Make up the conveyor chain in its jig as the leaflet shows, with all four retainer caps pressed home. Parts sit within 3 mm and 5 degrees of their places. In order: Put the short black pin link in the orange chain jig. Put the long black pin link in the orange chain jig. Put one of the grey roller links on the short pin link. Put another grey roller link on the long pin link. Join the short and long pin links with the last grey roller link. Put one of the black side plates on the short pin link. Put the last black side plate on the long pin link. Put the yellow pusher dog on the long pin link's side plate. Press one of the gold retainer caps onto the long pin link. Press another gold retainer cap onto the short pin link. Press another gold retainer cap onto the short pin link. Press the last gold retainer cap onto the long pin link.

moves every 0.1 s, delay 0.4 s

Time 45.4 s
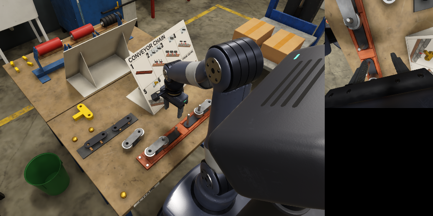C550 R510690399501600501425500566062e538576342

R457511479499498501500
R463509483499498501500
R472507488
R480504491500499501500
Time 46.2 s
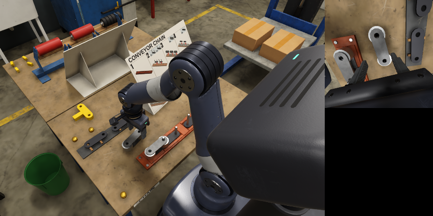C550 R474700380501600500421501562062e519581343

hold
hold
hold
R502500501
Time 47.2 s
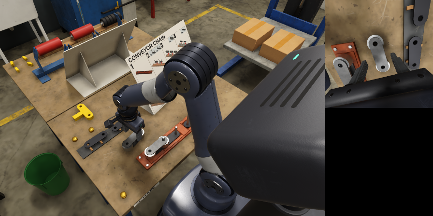C550 R470701378501600500421500561062e517581343

R500520500500500501500
R500519500
R501515501
R501510500
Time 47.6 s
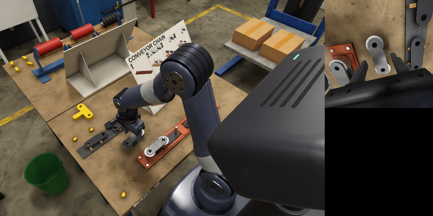C550 R469704378501600500421501561062e515582345

R501506500
hold
R501500500
hold
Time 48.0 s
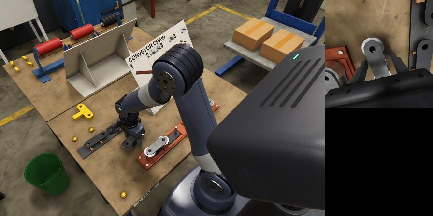C550 R469712378500600500421500561062e510586348

hold
R501499500500500500460
R501500500500500500460
R501500500500500500460
R501499500500500500460
R501499500500500500460
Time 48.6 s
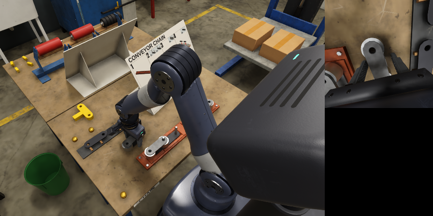C550 R469714378500600500421500561062e509586349

R500499500500500500465
hold
hold
R501495500
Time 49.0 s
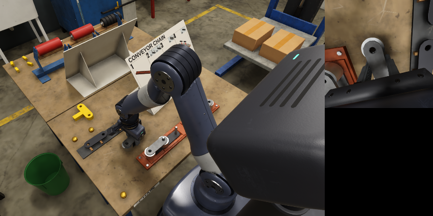C550 R469714378500600500421500561035e509586349

R501487500
R507478501
R517472503500501501500
R528468506500503501500
R536470509500503500500
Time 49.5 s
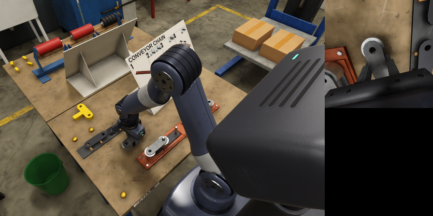C550 R469713378500600500421501561035e510586349

R541476510500503499500
R543479510500503500500
R543480510500503500500
R544480511501503500500
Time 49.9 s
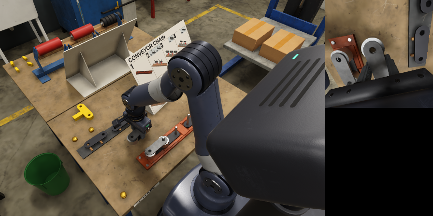C550 R478702380499600500423500563035e519581344

R544480511501503499500
R545479511500503499500
R542481510500503499500
R538484509500503500500
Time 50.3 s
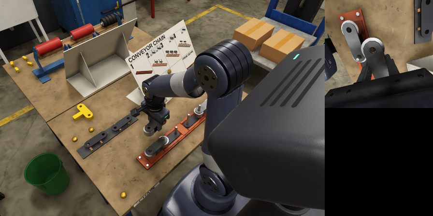C550 R496693385499600500425500566035e533576339

R531490508
R522498506500501499500
R513502505
R506503502
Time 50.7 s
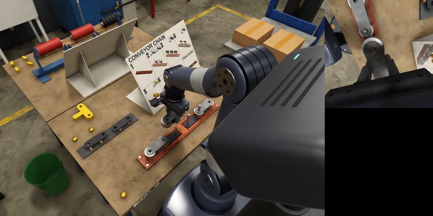C550 R514686390500600500428500570035e542574332

R502501501500501500500
hold
R500498500
hold
